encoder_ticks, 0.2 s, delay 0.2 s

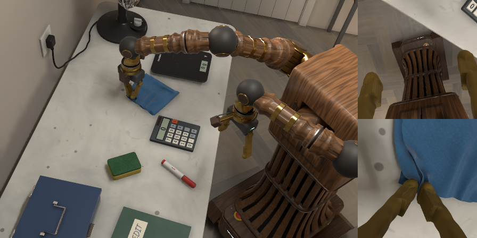R joints 121 7 -44 65 38 -70 115, 521 -487 772, -2 5 -100, -30 95 6, 2. L joints 120 1 86 75 119 95 -106, 426 -62 919, 0 0 -100, 0 -100 0, 100. Torso joints 166. Camera 1096 444 1965, -42 -48 -77, -82 56 10
3427,2132,1546,2786,2482,1251,3351,2,3416,2058,3030,2896,3402,3128,841,100,166

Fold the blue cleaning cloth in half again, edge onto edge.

3407,2150,1550,2763,2484,1259,3350,13,3416,2058,3030,2895,3403,3128,840,100,166
